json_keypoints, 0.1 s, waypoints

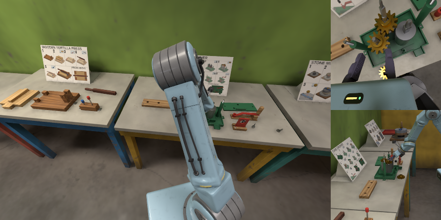R 527 -176 158, 59 -42 -69, -57 -82 1, 50. Base. Camera 18 167 696, 69 -16 -71, -22 -97 0
{"arm": {"points": [455.6, -125.7, 240.5, 546.8, -147.6, 157.9, 506.7, -205.1, 158.6]}, "base": [0.0, 0.0, 0.000]}

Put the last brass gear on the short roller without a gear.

{"arm": {"points": [413.5, -135.1, 196.5, 499.4, -116.2, 107.6, 487.1, -185.1, 108.7]}, "base": [-0.2, 0.1, 0.000]}
